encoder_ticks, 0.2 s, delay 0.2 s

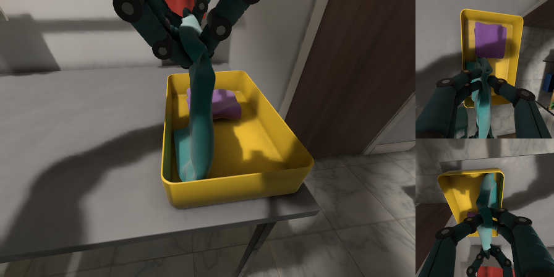R joints 101 38 -74 122 82 -95 15, 364 -23 1001, 28 -7 -96, 1 100 -7, 2, tips 0 -10 143, 12 9 145, -12 10 145. L joints 100 35 -74 86 -89 79 -18, 504 -23 1001, 14 -16 -98, -2 -99 16, 6, tips 0 12 144, 12 -12 146, -12 -11 145. Torso joints 481. Base. Head -8 42. Camera 191 -11 1042, 73 -10 -67, -14 -99 0
3192,2485,1210,3439,2978,967,2216,2,0,-10,143,12,9,145,-12,10,145,3180,2449,1203,3029,1032,2942,1842,6,0,12,144,12,-12,146,-12,-11,145,481,0,0,2048,1958,2527

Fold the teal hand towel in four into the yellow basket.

3145,2558,1210,3467,2990,986,2162,0,0,-1,139,12,2,142,-12,3,142,3189,2357,1188,2937,1031,2946,1839,0,0,2,140,12,-4,143,-12,-4,142,481,0,0,2048,1957,2527
